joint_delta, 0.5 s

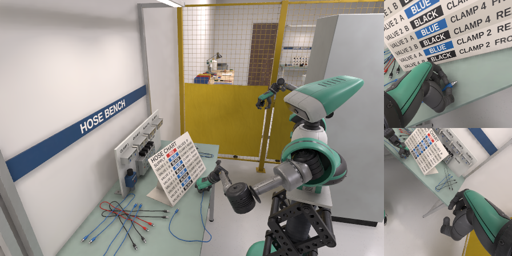R joints 81 120 -55 111 -57 79 152, 289 -481 381, 0 0 -100, 91 42 0, 10, tips 17 29 106, 17 65 108, 6 43 74, -10 40 66, -22 39 60. L joints 63 37 -91 97 25 -62 98, 520 77 0, 5 -20 -98, -96 -27 0, 2, tips 17 -34 107, 19 -56 105, 6 -45 62, -10 -44 55, -22 -42 50. Torso joints 335. Base. Camera 129 1072 886, 39 -83 -40, -91 -42 -1

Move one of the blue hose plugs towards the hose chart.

R500499501499500500501501t500500500i500500500m500500500r500500500l500500500 L496498499493496506500498t501486491i502511493m500500501r500500500l500500501 B500500500
